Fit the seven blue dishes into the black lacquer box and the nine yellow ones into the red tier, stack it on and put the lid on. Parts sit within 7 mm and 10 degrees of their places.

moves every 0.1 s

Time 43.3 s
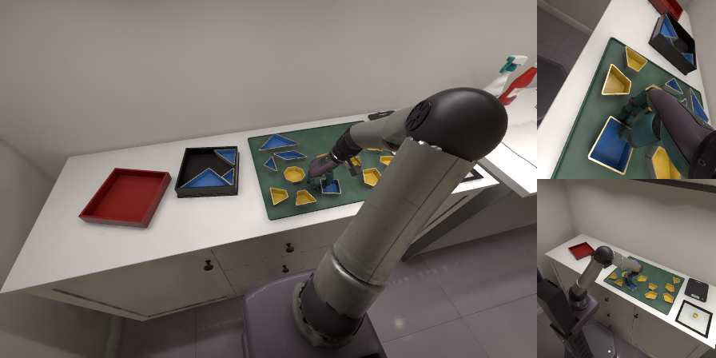C550 R547653372519598499402519502009t515534624i524558625m506558625r490540566l479540559e559540309

Rt500503500i500495500m500495500
Rt500503500m500495500
Rt500504500i500495500m500495500
Rt500504500i500496500
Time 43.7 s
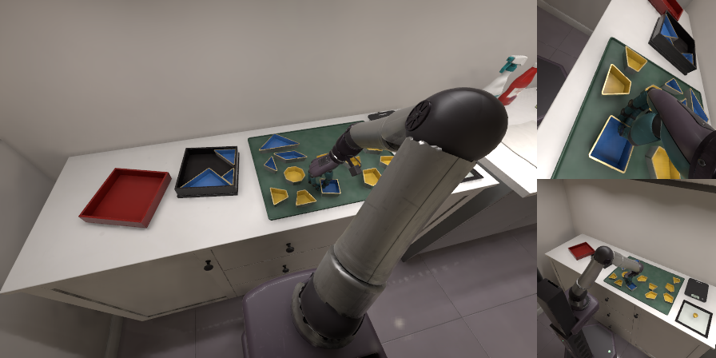C550 R547653372519598499402519502002t515537624i524554625m506553626r490540566l479540559e559540308

Rt500504499i499498499m500498499
Rt501512495i498495497m499494496r500500498l500500498
Rt502520491i497492495m499491494r500500497
R500493499t503521491i498491496m499490494l500500497
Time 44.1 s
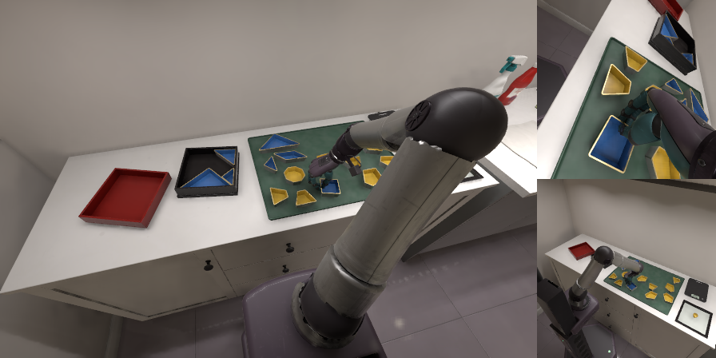C550 R547653372519598499402519502000t515539624i523552625m506552625r490540564l479540558e559540308

R500482498i498490496r500500497
R496468499500502500500r500500497l501501498
R488455502500505500500t502520492l501501498
R471454508500509500500r500500497l500501498
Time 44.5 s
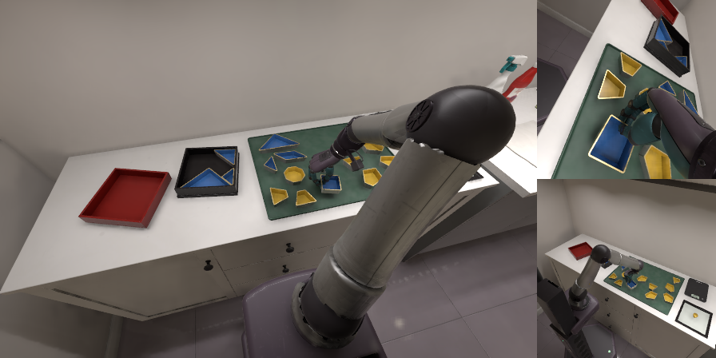C550 R546645372519598499402519503000t515539624i524552625m506552624r490540561l479540555e556537305

R449462515500512500500
R431476519500514500500r500501497l500500498
R420488521500516500500
R415495522500517500500r500501498l500501498
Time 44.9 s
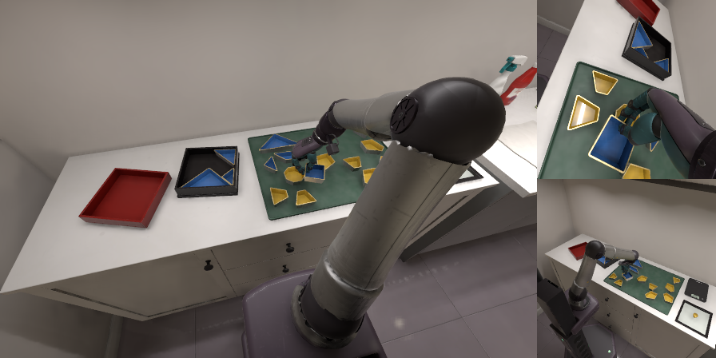C550 R528636377519598496403519517000t515539624i524552625m506552624r490541558l479541553e548534303

R414498522501517500500
R414499522501516500500
R414499522501516501500r499501499l500500499
R413498522501516501500
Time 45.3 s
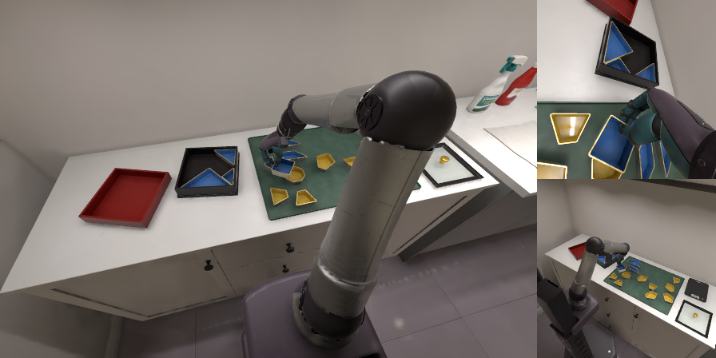C550 R501635384518598492408520534000t515539624i524552625m506552624r490541557l478542552e539535308

R413499521501517501500
R412500520501517500500
R413502519501517500500
R417502518501516500500
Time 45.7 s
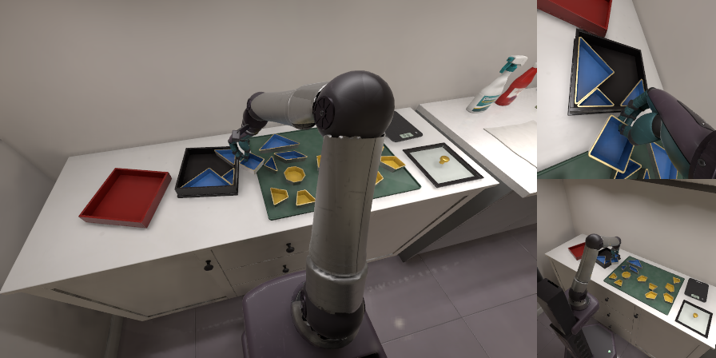C550 R473636391516598489416520551000t515539624i524552625m506552624r490542556l478542551e526539316

R426501517501514500500
R438501514501512500500
R453501511501509500500
R468501507501506500500
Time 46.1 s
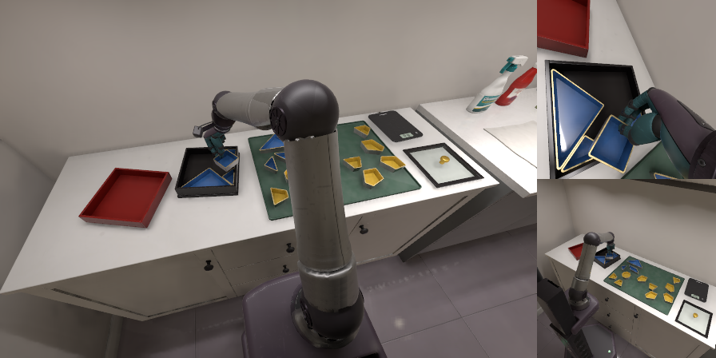C550 R451636395515598487424520562000t515539624i524552625m506552624r490542556l478542551e512544320

R483500504
hold
hold
hold
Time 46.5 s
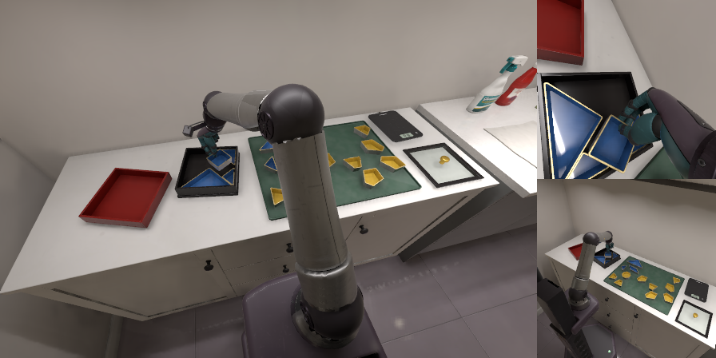C550 R447637397515598488426519564000t515539624i524552625m506552624r490542556l478542551e509545321

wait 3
R502498500
R503498500
hold
R502499499
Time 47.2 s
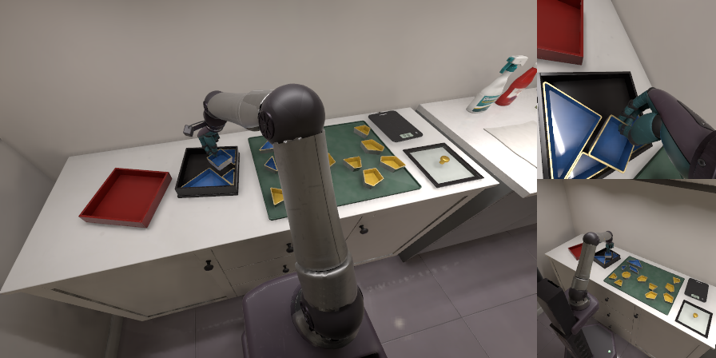C550 R447637397515598488426519564000t515539624i524552625m506552624r490542556l478542551e509545321

hold
R501499499
hold
R501500499
R502507500499499501500
R503516501t501520492i498491497m499491496r500501500
R503522501499499502500
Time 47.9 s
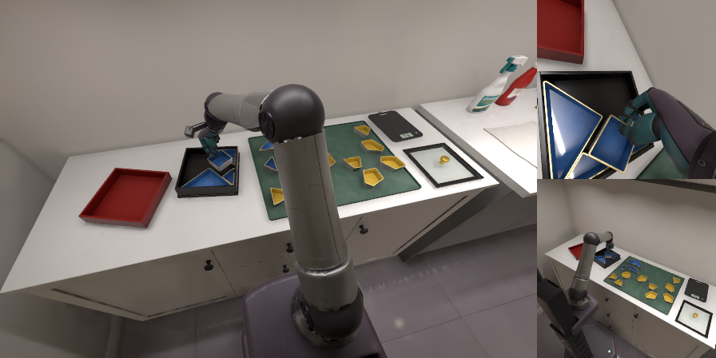C550 R447639397514598487425519564000t515539624i524552625m506552625r490542556l478542551e509546322

R502524500500499501500
R502522499
R502520499
R501515500
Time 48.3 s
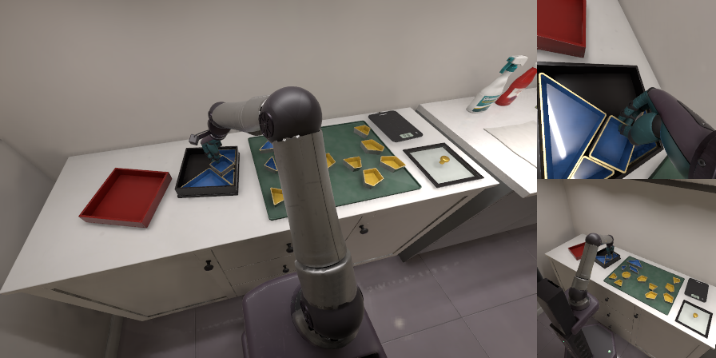C550 R447646397513598487425519563000t515539624i524552625m506552625r490543556l478542551e509549325

R501512500
R501508500
hold
hold
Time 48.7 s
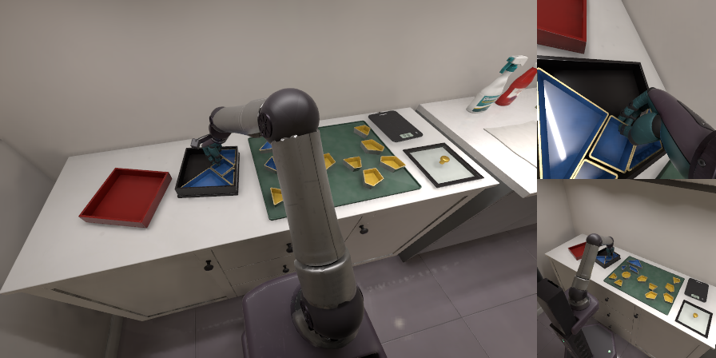C550 R447649397513598487425519563000t515539624i524552625m506552625r490543556l478542551e508550326

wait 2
Rt501515494i498494497m499493496
Rt500505498i499498499m500498499
Rt500499500i500501500m500501500
Rt500497500i500503500m500503500
Rt500495500i500505500m500505500
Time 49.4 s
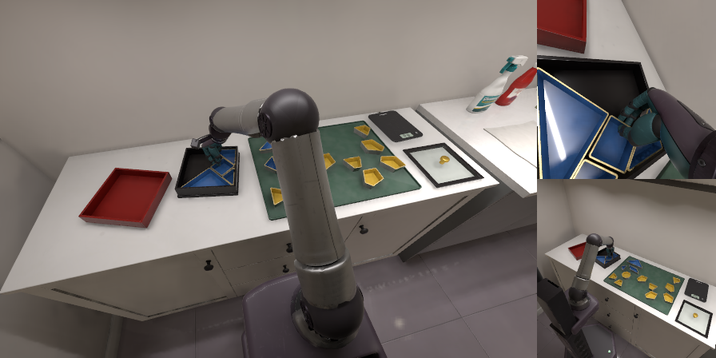C550 R447650397513598487425519563003t515536624i524554625m506554625r490543556l478542551e508550326

Rt500493500i501509500m500510500r500499502l501498502
Rt500496500i500507500m500507500r500498506l501497503
Rt500499500r500499504l501498505
R501497499r500499503
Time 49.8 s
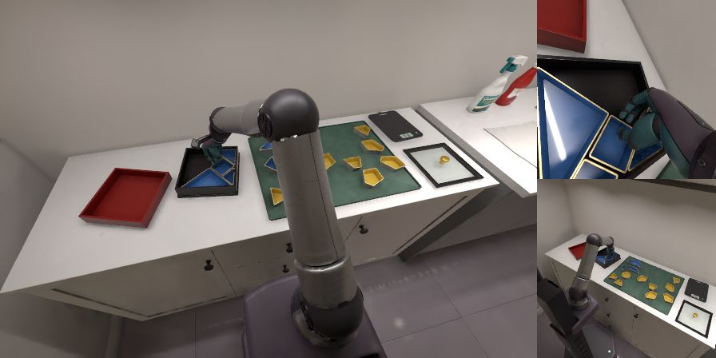C550 R447650397513598487425519563015t515532624i524561625m506562625r490541561l479539555e508550326

R501488500500502501500r500500502l500500503
R503477501501505502500
R511469502503512503500r500500502l500500502
R523467502506520505500r500500502
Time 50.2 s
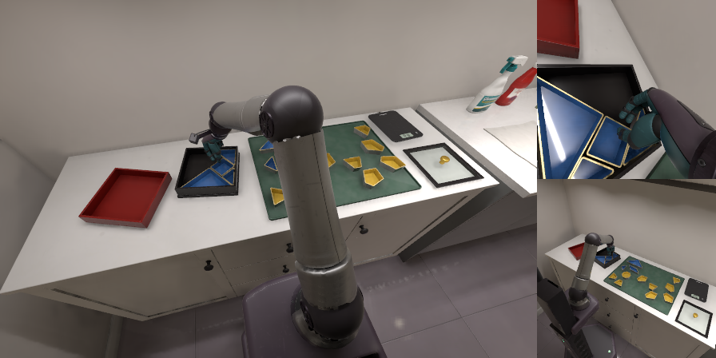C550 R449643398511599488429516569014t515532624i524561625m506562625r490541563l478539558e509547324

R538474503508528506500r500500502l501500502
R551482505510533507500r500500502
R561491506512536506500
R566497506513537505500
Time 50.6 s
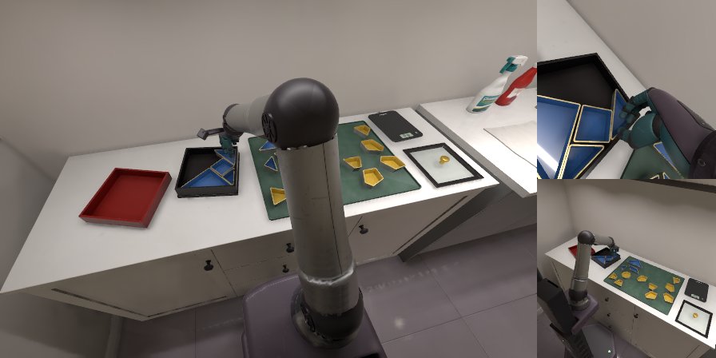C550 R464638400501600497457503590014t515532624i524561625m506562625r490541565l479539559e510539312

R566501505513538504500r500499501
R565504505514538503500
R564506506514538501500
R562506507515538500500
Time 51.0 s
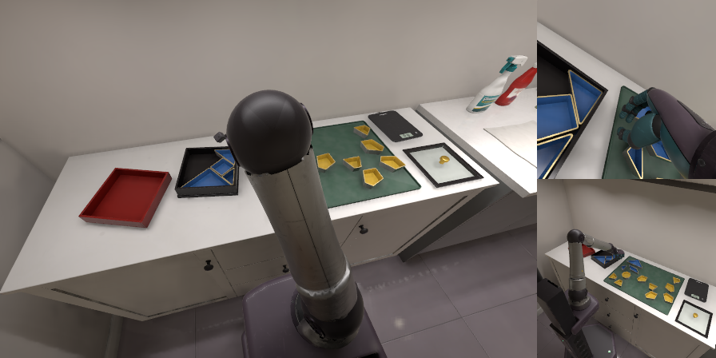C550 R484640403499599511498489599014t515532624i524561625m506562625r490540566l479539559e500537301

R561505507515538498500
R559504507515537496500
R555502506513534495500
R550502505512530494500
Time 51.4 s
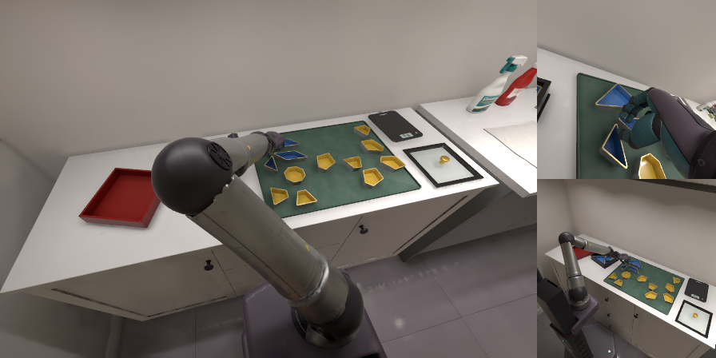C550 R503642406508597524536475590014t515532624i524561625m506562625r490540566l479539559e476550296

R542502504510525495500
R533502503507519495500
R521501502504513497500
hold
